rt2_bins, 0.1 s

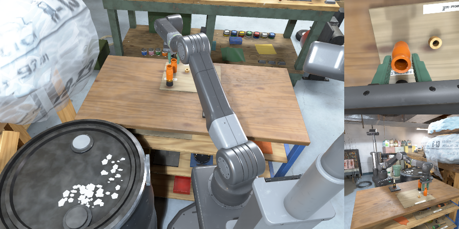R 800 132 930, 1 0 -100, -23 -97 0, 36. Base. Camera -325 259 1725, 67 -7 -74, -10 -99 0

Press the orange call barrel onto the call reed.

0 128 128 128 128 128 128 247 128 128 128
